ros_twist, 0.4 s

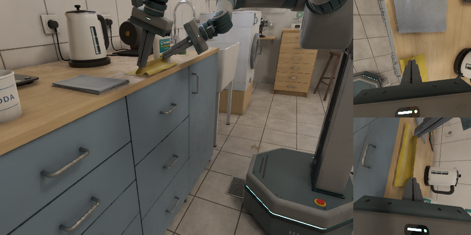R 624 379 943, 77 43 -47, 51 1 86, 2. L 619 565 943, 35 1 -94, 94 2 35, 2. Camera 163 1216 1085, 41 -82 -41, -90 -44 -2

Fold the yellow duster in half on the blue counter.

right_twist: {linear: {x: 0.075, y: -0.001, z: -0.025}, angular: {x: -0.02, y: -0.01, z: -0.01}}
right_gripper: {position: 0.000}
left_twist: {linear: {x: 0.074, y: 0.001, z: -0.025}, angular: {x: 0.00, y: 0.01, z: 0.00}}
left_gripper: {position: 0.001}
